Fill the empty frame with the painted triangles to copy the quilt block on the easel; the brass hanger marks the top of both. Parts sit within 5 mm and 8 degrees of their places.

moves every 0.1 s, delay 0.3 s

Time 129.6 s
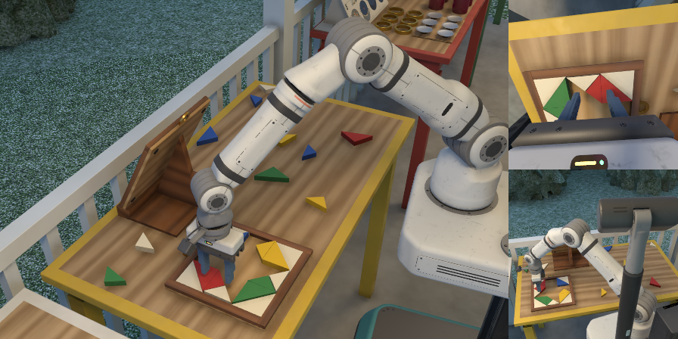C537 R478730463498600501412498548049e546609485

R500492501500500500504
R503488509500503500500
R507488520500507500500
R511491533500510500500
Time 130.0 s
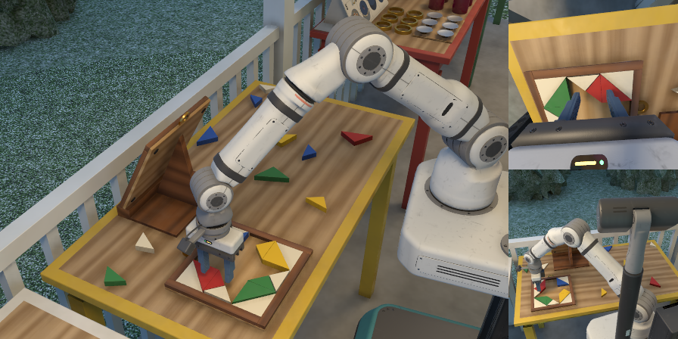C537 R478728463498600501412498548049e547609485

R513496542500513500500
R513499545500515500500
R512499545500515500500
R513499545500515500504
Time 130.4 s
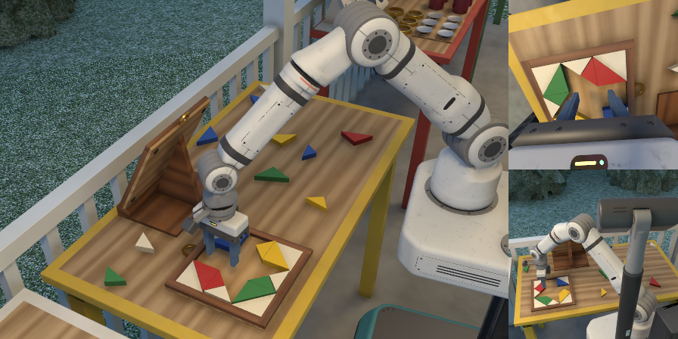C537 R483725476498600501420498560053e550602492

R515499546500515500500
R515500545501515499500
R514501544501515499500
R513501543500515500500
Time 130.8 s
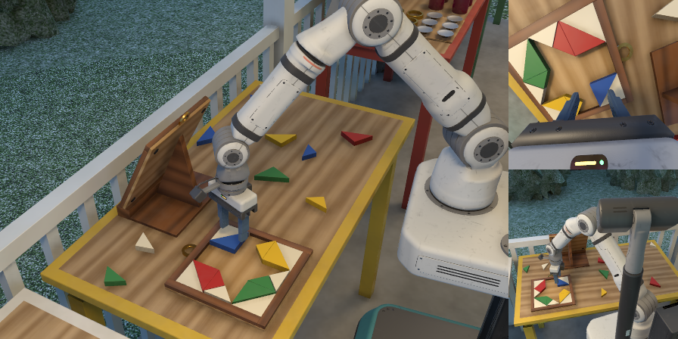C537 R489724496498600501436498577057e554597503

R514500543500515500500
R515501544501515500500
R515501545501515500506
R515499545500515500500
